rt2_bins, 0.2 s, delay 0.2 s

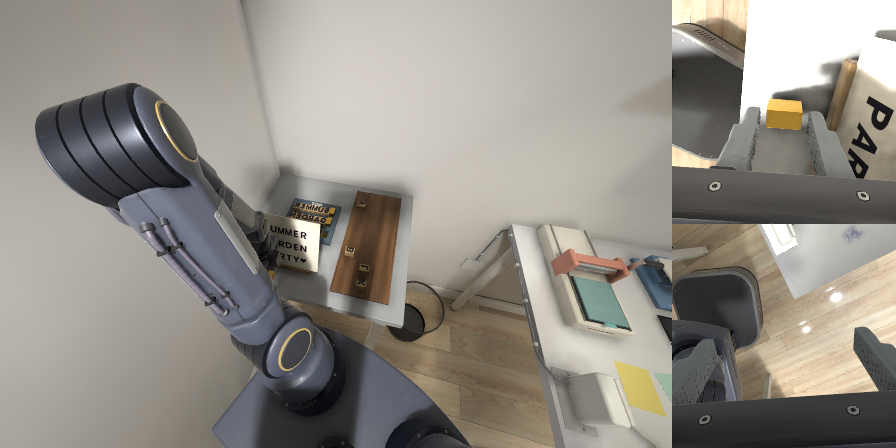R 296 -419 1235, 0 0 -100, 0 -100 0, 110. L 181 389 835, 0 0 -100, 90 44 -1, 37. Base. Head 36 52. Camera 32 44 1483, 50 36 -79, 59 -81 0

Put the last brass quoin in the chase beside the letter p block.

0 128 128 128 128 128 128 0 128 128 128 128 128 128 169 128 128 128 128 128
